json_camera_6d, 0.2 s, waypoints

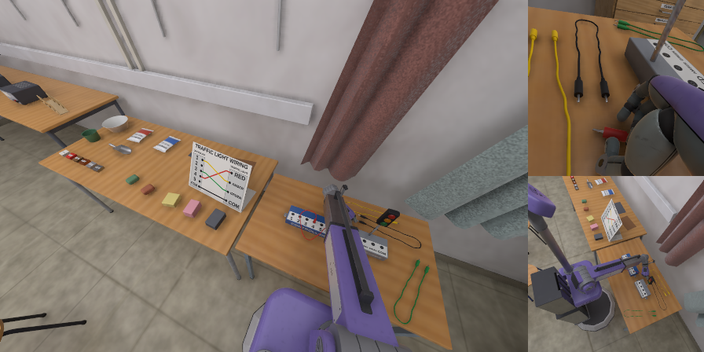R 486 233 1018, 35 45 82, 52 64 -57, 8, tips 18 29 104, 18 67 105, 6 36 86, -9 31 78, -18 32 70. Base. Head 23 49. Camera 926, 0 -66 -75
{"arm": {"position": [0.486, 0.233, 1.018], "rotation": [0.782, -0.623, 0.010, 0.518, 0.642, -0.565], "gripper": 0.008, "thumb": [0.018, 0.029, 0.104], "index": [0.018, 0.067, 0.105], "middle": [0.006, 0.036, 0.086], "ring": [-0.009, 0.031, 0.078], "little": [-0.018, 0.032, 0.070]}, "base": [0.000, 0.000, 0.000], "head": [0.401, 0.849]}

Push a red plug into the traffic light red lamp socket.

{"arm": {"position": [0.486, 0.233, 1.018], "rotation": [0.782, -0.623, 0.011, 0.518, 0.641, -0.565], "gripper": 0.008, "thumb": [0.018, 0.029, 0.104], "index": [0.018, 0.067, 0.105], "middle": [0.006, 0.036, 0.087], "ring": [-0.009, 0.032, 0.078], "little": [-0.018, 0.033, 0.071]}, "base": [0.000, 0.000, 0.000], "head": [0.399, 0.849]}
